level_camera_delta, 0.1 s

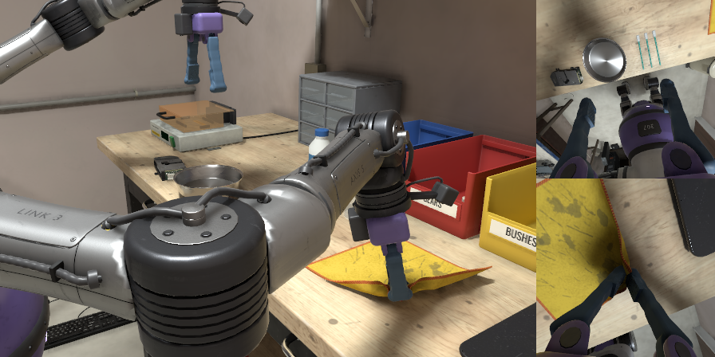R 173 360 558, 24 97 -3, -12 0 -99, 2. L -120 137 907, 0 100 0, 53 0 -85, 100. Camera 391, 0 34 94, 100 1 0

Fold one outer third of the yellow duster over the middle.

R497492504499490486501 L500500500
